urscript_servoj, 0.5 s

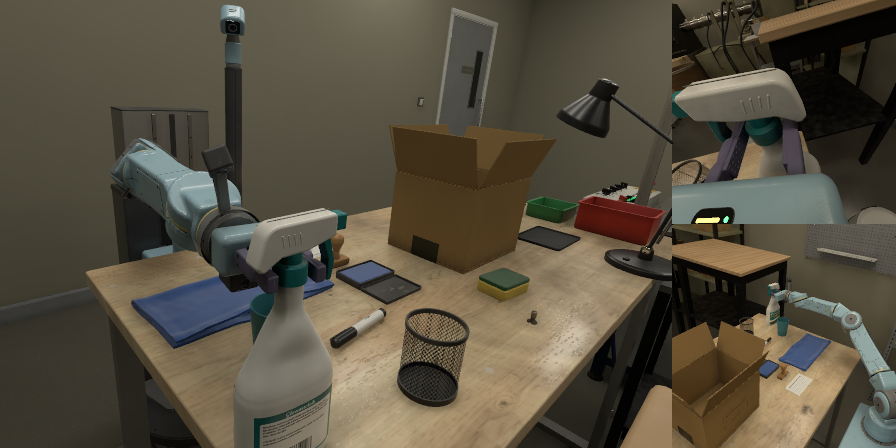R joints 43 62 60 49 46 -6 87, 864 -301 214, 99 -14 -4, -14 -99 0, 38. Torso joints 405. Base. Camera 1140 -496 379, -68 66 -31, 68 73 7
servoj([0.7587, 1.0894, 1.0431, 0.8548, 0.8072, -0.1043, 1.5143])
rq_move(119)
set_torso([0.405])
set_base([0.000, 0.000, 0.0000])

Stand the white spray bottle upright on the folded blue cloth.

servoj([0.7571, 1.0896, 1.0428, 0.8547, 0.8076, -0.1057, 1.5149])
rq_move(255)
